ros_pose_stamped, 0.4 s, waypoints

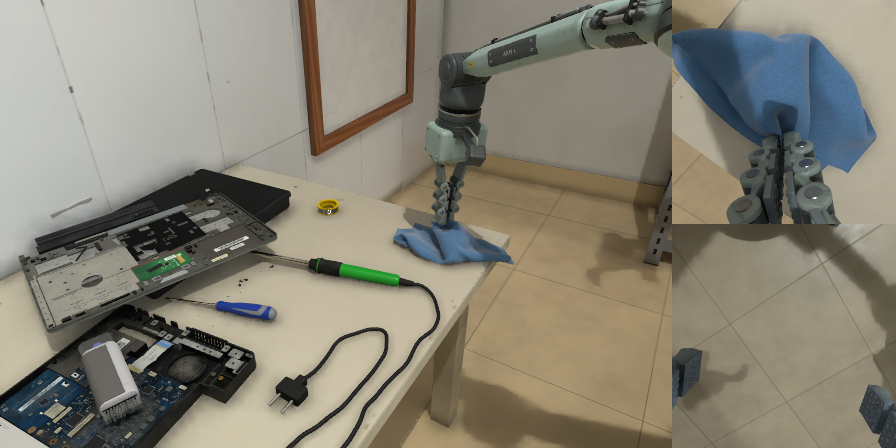R 548 90 189, 0 0 -100, 0 100 0, 116. L 533 620 54, 5 5 -100, -19 98 4, 3. Camera -154 906 465, 85 -12 -50, -17 -98 -5
right_pose: {position: {x: 0.5482, y: 0.0898, z: 0.1888}, orientation: {x: 0.000, y: -1.000, z: 0.000, w: 0.000}}
right_gripper: {position: 0.1160}
left_pose: {position: {x: 0.5328, y: 0.6204, z: 0.0536}, orientation: {x: -0.096, y: 0.995, z: 0.021, w: 0.028}}
left_gripper: {position: 0.0025}

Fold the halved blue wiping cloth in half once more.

right_pose: {position: {x: 0.5484, y: 0.0896, z: 0.1888}, orientation: {x: 0.000, y: -1.000, z: 0.000, w: 0.000}}
left_pose: {position: {x: 0.5159, y: 0.6172, z: 0.0661}, orientation: {x: -0.044, y: 0.997, z: 0.043, w: 0.042}}
left_gripper: {position: 0.0050}
